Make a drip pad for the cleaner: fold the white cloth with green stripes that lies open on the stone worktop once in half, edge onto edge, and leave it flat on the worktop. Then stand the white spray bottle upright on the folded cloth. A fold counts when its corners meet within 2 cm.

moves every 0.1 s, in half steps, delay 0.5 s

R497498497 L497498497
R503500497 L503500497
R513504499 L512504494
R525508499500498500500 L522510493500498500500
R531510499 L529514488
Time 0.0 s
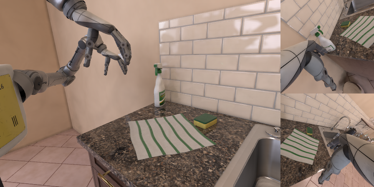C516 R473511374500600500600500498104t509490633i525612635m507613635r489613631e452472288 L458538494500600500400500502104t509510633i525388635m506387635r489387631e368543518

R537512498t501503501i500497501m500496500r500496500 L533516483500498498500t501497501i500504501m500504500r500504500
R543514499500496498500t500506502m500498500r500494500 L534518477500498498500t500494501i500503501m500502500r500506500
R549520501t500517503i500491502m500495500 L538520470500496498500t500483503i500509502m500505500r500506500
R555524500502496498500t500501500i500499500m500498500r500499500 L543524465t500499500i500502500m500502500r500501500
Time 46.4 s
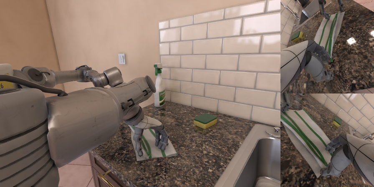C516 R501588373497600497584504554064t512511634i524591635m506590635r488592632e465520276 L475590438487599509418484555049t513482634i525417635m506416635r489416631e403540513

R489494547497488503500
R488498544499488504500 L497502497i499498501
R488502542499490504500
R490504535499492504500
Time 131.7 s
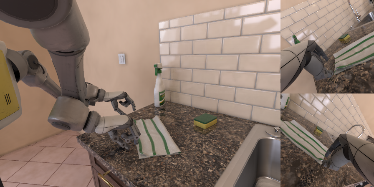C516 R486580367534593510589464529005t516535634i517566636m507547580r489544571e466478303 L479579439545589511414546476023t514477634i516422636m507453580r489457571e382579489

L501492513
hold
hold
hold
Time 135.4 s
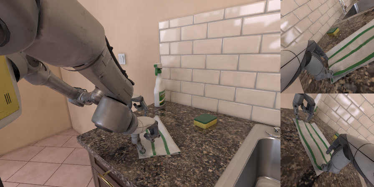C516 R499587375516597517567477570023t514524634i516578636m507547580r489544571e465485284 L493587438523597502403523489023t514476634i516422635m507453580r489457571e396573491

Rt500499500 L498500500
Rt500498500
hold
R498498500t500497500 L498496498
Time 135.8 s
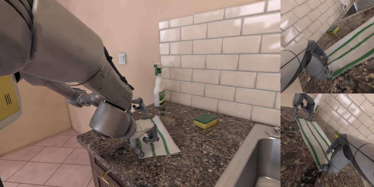C516 R498589374516597517567477570022t514524634i516578636m507547580r489544571e465490281 L492590439523597502403523489023t514476634i516422635m507453580r489457571e394574491

R498492500 L498490498t500501500
R498482498 L498482500
R503472497 L502474500
R509466498t500501500 L506468499
R521466505 L521466499
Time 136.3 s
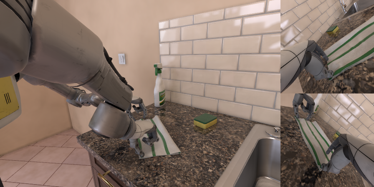C516 R498590373516597517567477570022t514525634i516578636m507547580r489544571e465490280 L491590439523597502403523489023t514476634i516422635m507453580r489457571e393573491

R532470513 L535468498
R545478520 L552476497
R550484524 L558486497
R533492516 L539492499
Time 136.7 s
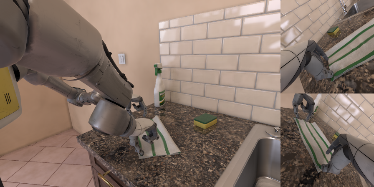C516 R499587373516597517567477570024t514522634i516578636m507547580r489544571e465487280 L492587439523597502403523489024t514477634i516422635m507453580r489457571e395572492

hold
R497496497
hold
hold
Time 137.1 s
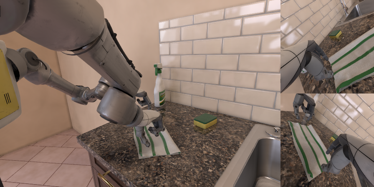C516 R505581376516597517567477570023t514523634i516578636m507547580r489544571e465480286 L499581439522597502403523489024t514477634i516422635m507453580r489457571e403570491

hold
L500500498
R498500500
L498498498
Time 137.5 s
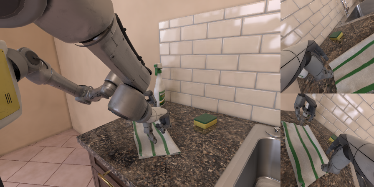C516 R510580378516597517567477570023t514523634i516578636m507547580r489544571e465479290 L504580439522597502403523489024t514477634i516422635m507453580r489457571e407569489

hold
hold
R515498505498502500500 L517496481500512500500
R534500514 L539494464500522500500
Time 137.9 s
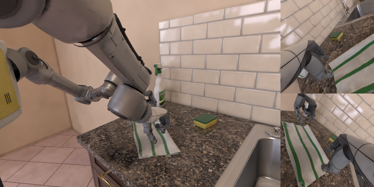C516 R510580378516597517567477570023t514523634i516578636m507547580r489544571e465479290 L505581439523597502403523489024t514477634i516422635m507453580r489457571e407569489

R547500521 L554494451500528500500e554482488
R552500524 L558496441500530498500e559482483
R553500528 L558498435500530498500
R549504529 L552504434500530500500
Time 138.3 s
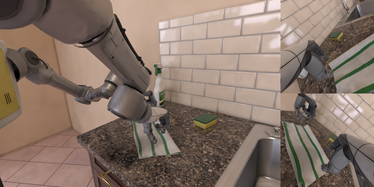C516 R510580378516597517567477570023t514523634i516578636m507547580r489544571e465479290 L505581438523597502403523490024t514477634i516422635m507453580r489457571e407569489

R537510525 L543508438500524500500
R527516518 L533512446498518498500
R514522511 L521518460498510498500
R505524507 L510524474
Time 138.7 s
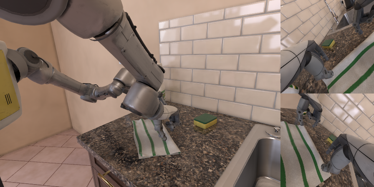C516 R521581383516597516568478570023t514523634i516578636m507547580r489544571e465477302 L517580428522597498403522510024t514477634i516422635m507453580r489457571e417566487

R499522504 L501524486
R498518500 L499520494
R497514497 L498514498
R498510498 L498508498
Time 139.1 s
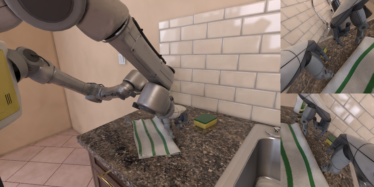C516 R529584389516597516568478570023t514523634i516578636m507547580r489544571e465478317 L526583416522597495406522525024t514477634i516422635m507453580r489457571e426565480

R498504500 L496502499
R496502499 L496500499
hold
hold
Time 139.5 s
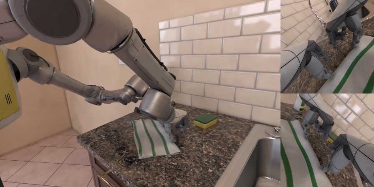C516 R530589390516597516568478570023t514523634i516578636m507547580r489544571e466483318 L527588413522597494406523525024t514477634i516422635m507453580r489457571e427567477

hold
L498498500
hold
R495498497 L496496499
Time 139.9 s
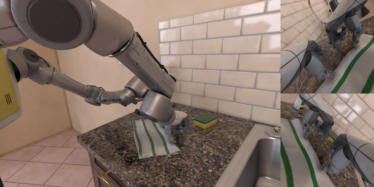C516 R530590390516597516568477570023t514523634i516578636m507547580r489544571e467485318 L527589414522597494406523525024t514477634i516422635m507453580r489457571e426568477

hold
hold
R497498497
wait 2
R497500497 L500498498
R497502497 L500498500
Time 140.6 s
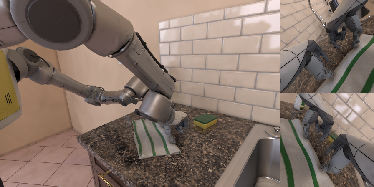C516 R530590390516597516568477570023t514524634i516578636m507547580r489544571e467485317 L526589414522597494406523525024t514477634i516422635m507453580r489457571e426568477

L500498502
L496498507
L495498513
Rt500499501 L494498519
Rt500498501 L494498525
L493498531500502500500
L491498533
